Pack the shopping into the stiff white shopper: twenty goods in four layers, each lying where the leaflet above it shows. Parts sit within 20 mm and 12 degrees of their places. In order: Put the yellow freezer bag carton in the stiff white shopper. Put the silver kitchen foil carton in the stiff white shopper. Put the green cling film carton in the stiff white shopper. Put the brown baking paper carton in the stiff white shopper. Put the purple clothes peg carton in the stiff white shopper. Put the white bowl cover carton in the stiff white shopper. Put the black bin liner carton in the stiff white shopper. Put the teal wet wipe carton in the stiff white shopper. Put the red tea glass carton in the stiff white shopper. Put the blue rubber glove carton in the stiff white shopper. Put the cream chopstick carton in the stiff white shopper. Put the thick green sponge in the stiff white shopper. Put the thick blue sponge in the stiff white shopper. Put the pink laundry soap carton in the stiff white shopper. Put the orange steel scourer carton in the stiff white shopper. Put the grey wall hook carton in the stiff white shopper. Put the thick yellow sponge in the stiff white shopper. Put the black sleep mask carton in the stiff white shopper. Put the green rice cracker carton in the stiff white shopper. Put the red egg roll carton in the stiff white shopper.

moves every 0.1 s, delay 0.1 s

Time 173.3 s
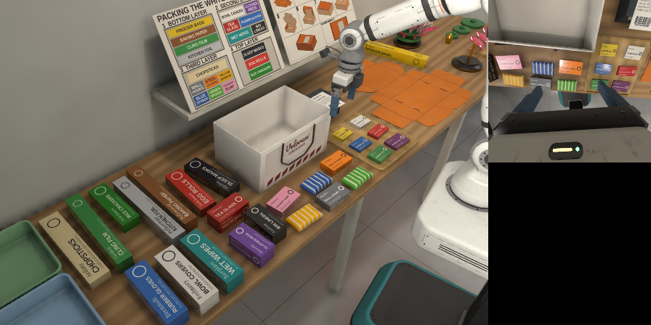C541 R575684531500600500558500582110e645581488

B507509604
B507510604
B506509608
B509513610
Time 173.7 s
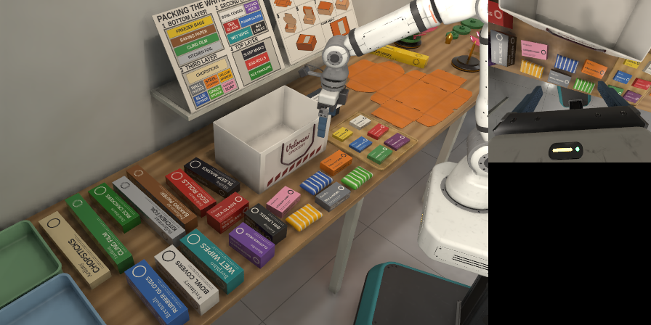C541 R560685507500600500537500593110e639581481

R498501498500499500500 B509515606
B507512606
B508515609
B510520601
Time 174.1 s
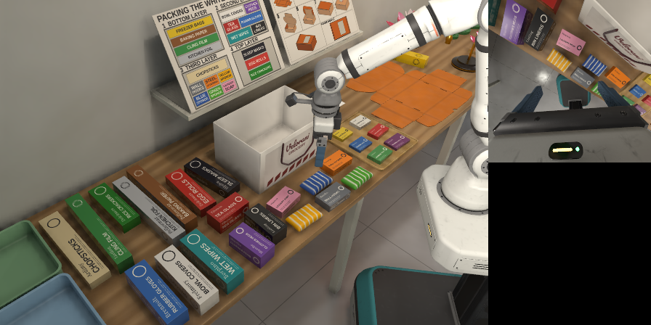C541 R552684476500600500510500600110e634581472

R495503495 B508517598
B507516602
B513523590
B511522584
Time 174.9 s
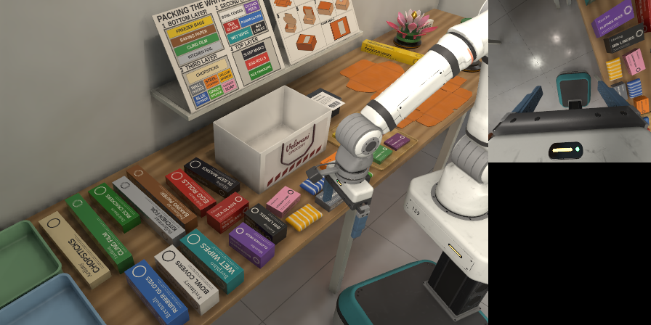C541 R557685409500600500457500590110e630581448

B506525579
B507528570
B502524563
B502525562
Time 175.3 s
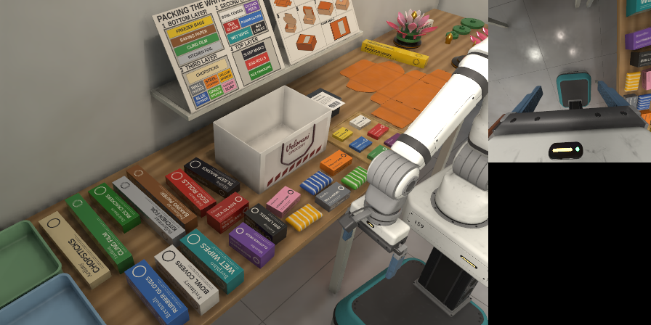C541 R567685387500600500441500581110e631581440

R500499501500501500500 B502530551
B499529551
B498530552
B500532546
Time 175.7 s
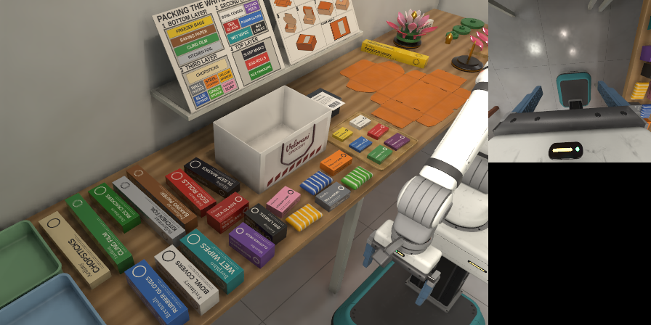C541 R577685374500600500430500571110e632581435

B501533543
B500532538
B502534527
B502534520
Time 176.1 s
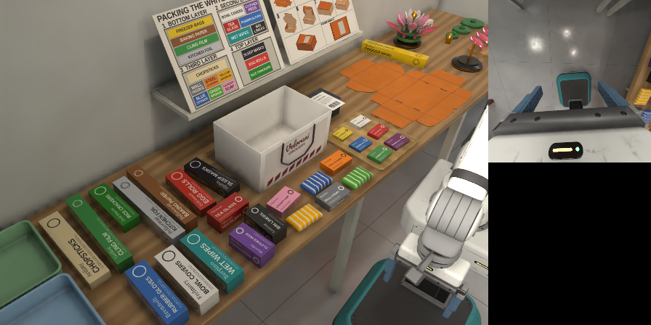C541 R586684367500600500423500564110e635581432

R500500500
hold
hold
hold
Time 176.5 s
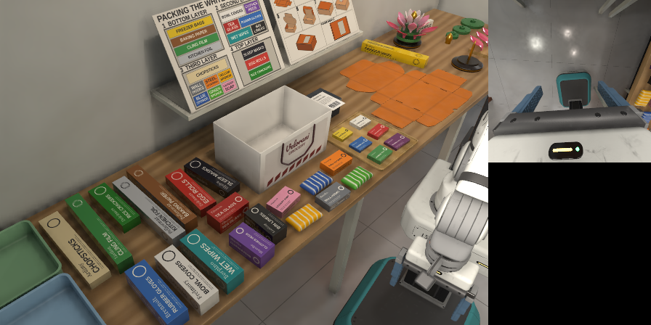C541 R588684365500600500422500562110e636581431

R499500500
hold
hold
B500500500
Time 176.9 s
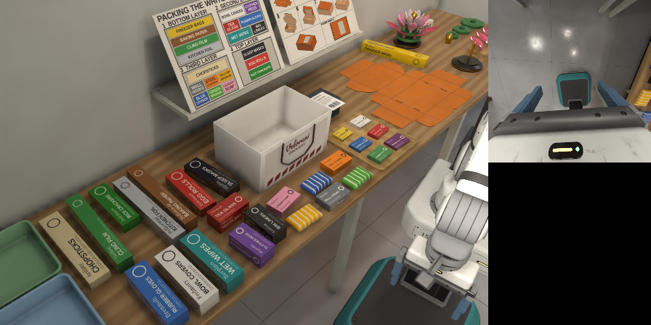C541 R588684365500600500422500562110e636581432

B499500500
B497500497
B493501490
B485501490
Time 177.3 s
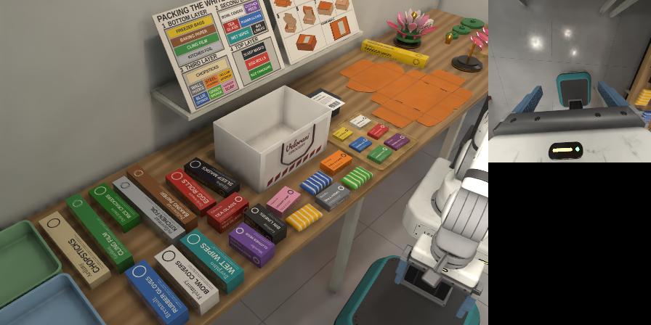C541 R590684366500600500421500562110e637581433

B478500492
B472500495
B466499494
B459499493
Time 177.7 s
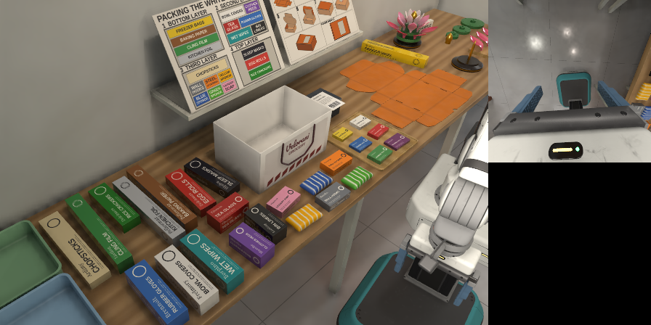C541 R593684374500600500423500564110e642581440

B454499491
B450499488
B446499486
B442499484
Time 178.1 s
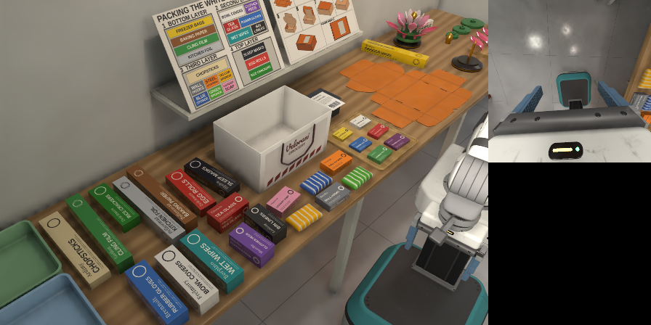C541 R603684389500600500424500565110e653581454

B440499482
B437499480
B435499478
R500500501 B434500477
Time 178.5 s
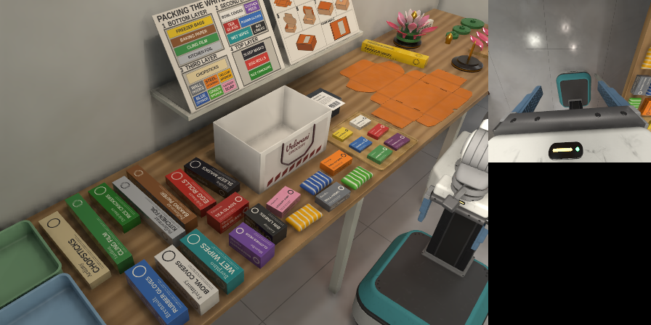C541 R616684409500600500426500567110e668581472

B434500475
B434500474
B435501474
B437501473
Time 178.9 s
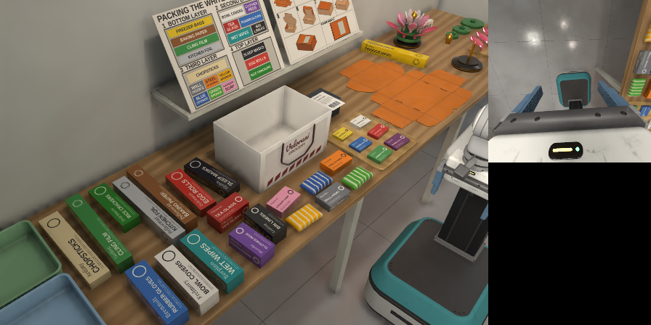C541 R631684431500600500428500569110e685581493

B439502473
B441502474
B444502476
B448502478
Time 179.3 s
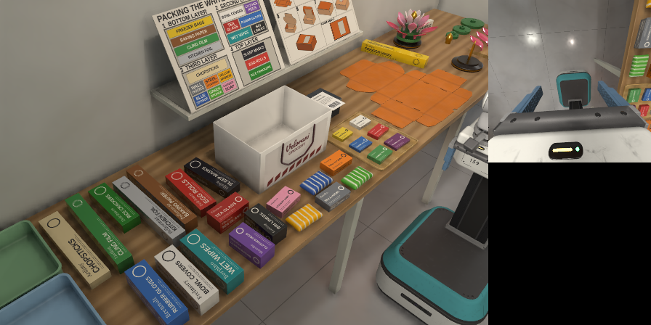C541 R645684452500600500431500572110e701581511

B452503479
B456502482
R500500499 B461502485
B467502487
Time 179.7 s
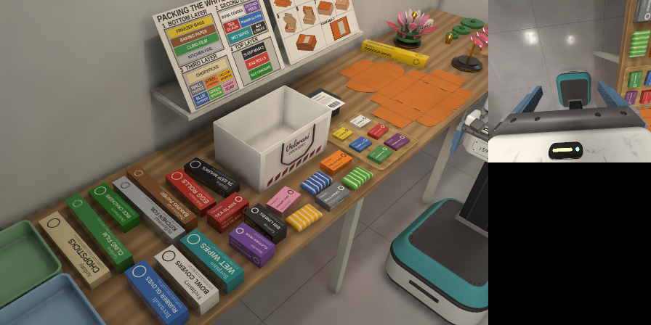C541 R656684469500600500434500575110e714581526

B473502490
B479502493
B485502496
B492502498
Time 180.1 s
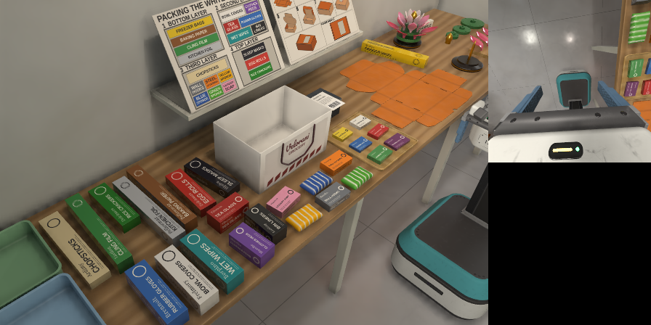C541 R662684479500600500436500577110e722581534

hold
hold
hold
hold
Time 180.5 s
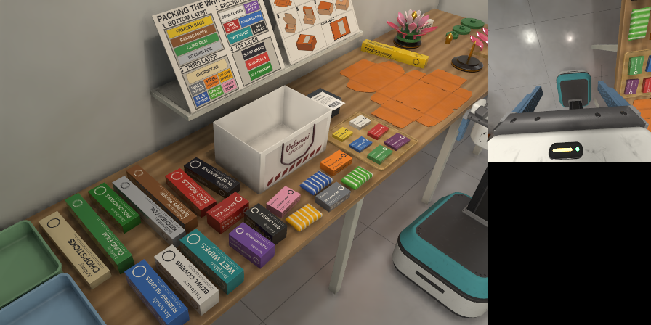C541 R663684480500600500436500577110e724581536

R501500508500504500460 B500500500
R501500517500508500460
R503499529500513500460
R503499537500517500460
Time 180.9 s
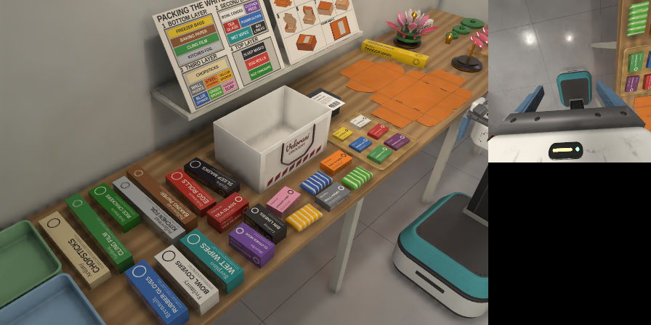C541 R664684484500600500440500580099e725581538

R503500542500520500468
R504500544500521500500
R504500544501521500500
R504499544501521500500
